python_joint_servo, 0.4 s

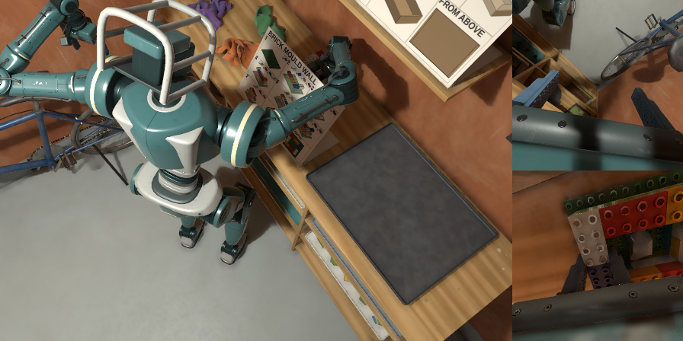R joints 95 40 -124 64 109 -65 55, 564 -340 51, 0 1 -100, 59 81 1, 31. L joints 91 115 -63 135 110 -110 23, 200 423 277, 0 0 -100, 0 100 0, 110. Torso joints 415. Base. Camera -447 -454 1320, 39 16 -91, 39 -92 0
right.servo_j([1.664, 0.693, -2.164, 1.123, 1.899, -1.128, 0.962])
right.gripper.move(0.031)
left.servo_j([1.595, 2.005, -1.100, 2.354, 1.924, -1.916, 0.408])
left.gripper.move(0.110)
torso.move(0.415)
base.move(0.000, 0.000, 0.000)

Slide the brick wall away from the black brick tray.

right.servo_j([1.663, 0.692, -2.164, 1.120, 1.901, -1.128, 0.961])
right.gripper.move(0.023)
left.servo_j([1.595, 2.004, -1.100, 2.354, 1.924, -1.917, 0.409])
base.move(0.003, 0.004, 0.000)
